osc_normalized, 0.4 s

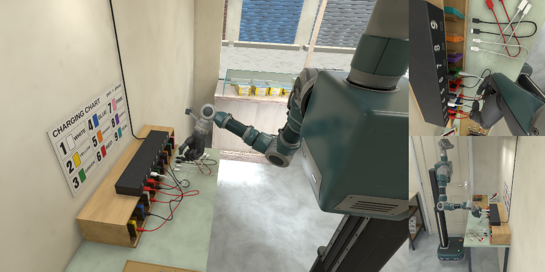R 453 -326 159, 52 81 -27, -10 -25 -96, 7, tips 17 31 106, 18 63 108, 7 43 74, -10 40 66, -22 39 59. Base. Camera 285 386 731, 8 -84 -54, -99 -12 3

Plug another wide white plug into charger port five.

[-0.156, -0.216, -0.087, -0.674, -0.020, 0.027, 0.85, 0.000, 0.000, 0.000, 0.000, 0.000, 0.000, 0.000, 0.000, 0.000, 0.000, 0.000, 0.000, 0.000, 0.000, 0.000, 0.000, 0.000, 0.000]
